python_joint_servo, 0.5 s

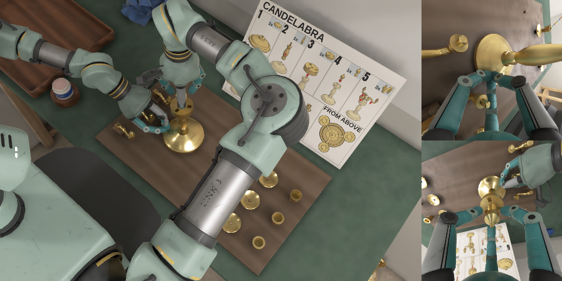R joints 110 3 -103 88 -98 95 -171, 463 65 220, 0 0 -100, 72 69 0, 38, tips 0 -27 147, 23 13 147, -24 13 147. L joints 63 57 -90 119 -116 37 -21, 439 115 42, 23 -68 -69, 22 -66 72, 0, tips 0 5 146, 5 -4 146, -5 -4 146. Torso joints 359. Base. Camera 73 -321 1011, 38 28 -88, 64 -77 3
right.servo_j([1.913, 0.044, -1.799, 1.534, -1.718, 1.659, -2.988])
right.gripper.move(0.038)
right.move_thumb(0.000, -0.027, 0.147)
right.move_index(0.023, 0.013, 0.147)
right.move_middle(-0.024, 0.013, 0.147)
left.servo_j([1.097, 0.990, -1.573, 2.073, -2.018, 0.644, -0.370])
left.gripper.move(0.000)
left.move_thumb(0.000, 0.005, 0.146)
left.move_index(0.005, -0.004, 0.146)
left.move_middle(-0.005, -0.004, 0.146)
torso.move(0.359)
base.move(0.000, 0.000, 0.000)

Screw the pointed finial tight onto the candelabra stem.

right.servo_j([1.913, 0.044, -1.799, 1.532, -1.718, 1.660, -2.987])
right.gripper.move(0.008)
right.move_thumb(0.000, -0.014, 0.144)
right.move_index(0.009, 0.005, 0.142)
right.move_middle(-0.010, 0.006, 0.143)
left.servo_j([1.097, 0.990, -1.574, 2.072, -2.017, 0.644, -0.371])
left.gripper.move(0.044)
left.move_thumb(0.000, -0.024, 0.124)
left.move_index(-0.029, 0.016, 0.111)
left.move_middle(0.029, 0.016, 0.111)
